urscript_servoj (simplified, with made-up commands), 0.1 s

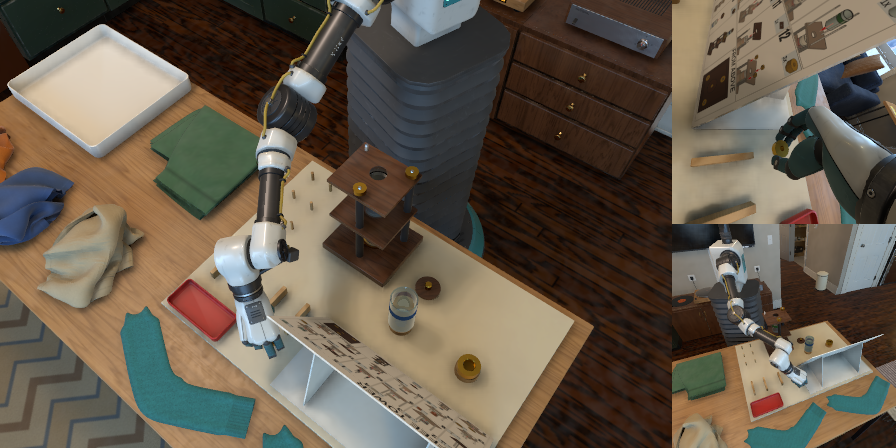R joints 17 55 49 69 -50 -26, 392 -692 62, -4 3 -100, 97 -23 -5, 20, tips 15 28 125, 24 63 125, 6 63 126, -9 40 59, -21 40 54. Torso joints 417. Base. Camera 896 -804 1199, -49 27 -83, 53 85 -3
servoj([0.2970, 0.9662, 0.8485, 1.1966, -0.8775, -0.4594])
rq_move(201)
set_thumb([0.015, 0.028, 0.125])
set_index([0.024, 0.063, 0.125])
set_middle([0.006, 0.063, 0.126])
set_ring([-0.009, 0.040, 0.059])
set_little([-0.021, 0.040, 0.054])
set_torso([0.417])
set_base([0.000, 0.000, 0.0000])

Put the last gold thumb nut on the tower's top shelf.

servoj([0.3231, 0.9901, 0.8625, 1.1620, -0.9501, -0.3757])
rq_move(241)
set_thumb([0.016, 0.045, 0.120])
set_index([0.023, 0.055, 0.123])
set_middle([0.005, 0.053, 0.122])
set_ring([-0.009, 0.041, 0.057])
set_little([-0.021, 0.041, 0.052])
set_base([0.000, 0.000, 0.0001])
